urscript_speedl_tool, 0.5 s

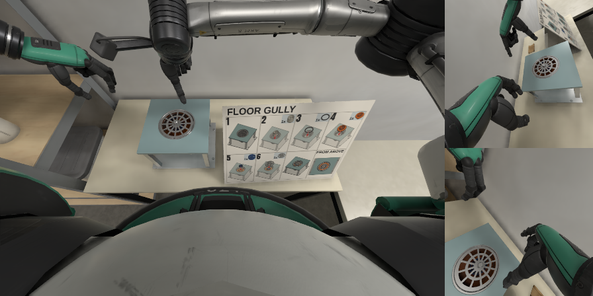R -126 297 343, -2 100 3, -35 -4 93, 72, tips 15 -12 123, 15 105 124, 6 44 74, -10 41 66, -21 39 60. L -341 299 319, 0 100 0, -87 0 -50, 47, tips 15 -16 125, 24 -78 125, 6 -78 125, -10 -40 66, -21 -39 60. Base. Head 0 62. Camera 573, 0 90 43, 100 0 0

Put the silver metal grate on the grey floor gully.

speedl(in_tool([-0.077, 0.058, -0.075, 0.01, 0.02, -0.56]), a=5) # right
rq_move(64) # right
set_thumb([0.000, 0.000, 0.000]) # right
set_index([0.000, 0.000, 0.000]) # right
set_middle([0.000, 0.000, 0.000]) # right
set_ring([0.000, 0.000, 0.000]) # right
set_little([0.000, 0.000, 0.000]) # right
speedl(in_tool([0.000, 0.000, 0.000, 0.00, 0.00, 0.00]), a=5) # left
rq_move(130) # left
set_thumb([0.000, 0.000, 0.000]) # left
set_index([0.000, 0.000, 0.000]) # left
set_middle([0.000, 0.000, 0.000]) # left
set_ring([0.000, 0.000, 0.000]) # left
set_little([0.000, 0.000, 0.000]) # left
set_base([0.000, 0.000, 0.000])
set_head([0.00, 0.00])
